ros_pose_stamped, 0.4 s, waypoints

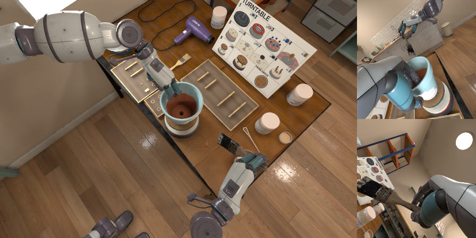R 740 -152 1057, 81 -27 -52, 58 37 72, 13, tips 22 43 152, 33 76 154, 9 76 153. L 725 270 995, 7 -12 -99, -14 98 -12, 33, tips 22 -31 153, 34 -85 155, 9 -85 154. Base. Camera 513 -40 1695, 22 26 -94, 73 -68 -1
right_pose: {position: {x: 0.7397, y: -0.1520, z: 1.0571}, orientation: {x: 0.536, y: 0.687, z: 0.167, w: 0.462}}
right_gripper: {position: 0.0134}
right_thumb: {thumb_x: 0.0217, thumb_y: 0.0426, thumb_z: 0.1521}
right_index: {index_x: 0.0330, index_y: 0.0762, index_z: 0.1538}
right_middle: {middle_x: 0.0086, middle_y: 0.0764, middle_z: 0.1534}
left_pose: {position: {x: 0.7249, y: 0.2705, z: 0.9950}, orientation: {x: -0.070, y: 0.995, z: -0.060, w: 0.030}}
left_gripper: {position: 0.0330}
left_thumb: {thumb_x: 0.0216, thumb_y: -0.0315, thumb_z: 0.1529}
left_index: {index_x: 0.0340, index_y: -0.0848, index_z: 0.1548}
left_middle: {middle_x: 0.0092, middle_y: -0.0849, middle_z: 0.1542}
base: {forward: 0.0000, left: 0.0000, turn_left: 0.000}

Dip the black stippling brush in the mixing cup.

right_pose: {position: {x: 0.7615, y: -0.1579, z: 1.0809}, orientation: {x: 0.429, y: 0.717, z: 0.113, w: 0.537}}
right_gripper: {position: 0.0000}
right_thumb: {thumb_x: 0.0260, thumb_y: 0.0687, thumb_z: 0.1420}
right_index: {index_x: 0.0311, index_y: 0.0625, index_z: 0.1489}
right_middle: {middle_x: 0.0080, middle_y: 0.0648, middle_z: 0.1486}
left_pose: {position: {x: 0.7441, y: 0.2722, z: 0.9941}, orientation: {x: 0.057, y: 0.996, z: -0.066, w: 0.010}}
left_gripper: {position: 0.0331}
left_thumb: {thumb_x: 0.0217, thumb_y: -0.0316, thumb_z: 0.1530}
left_index: {index_x: 0.0340, index_y: -0.0845, index_z: 0.1550}
left_middle: {middle_x: 0.0091, middle_y: -0.0855, middle_z: 0.1543}
base: {forward: 0.0000, left: -0.0001, turn_left: 0.000}
